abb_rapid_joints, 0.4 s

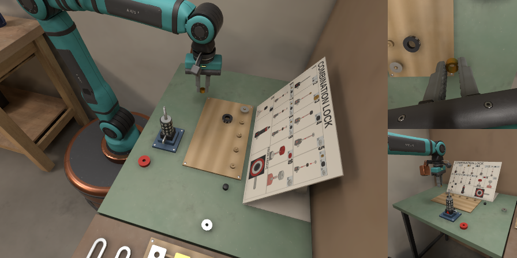R joints 23 -14 109 1 85 -106, 473 -176 149, 0 1 -100, -99 13 0, 18. Camera 406 -769 655, 4 63 -78, 100 -6 0
MoveAbsJ [23.4,-14.3,109.4,0.5,84.8,-105.8], vmax, fine, tool0;
g_MoveTo 18.0;

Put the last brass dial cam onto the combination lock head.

MoveAbsJ [36.1,-17.8,107.4,0.0,90.6,-118.3], vmax, fine, tool0;
g_MoveTo 10.2;
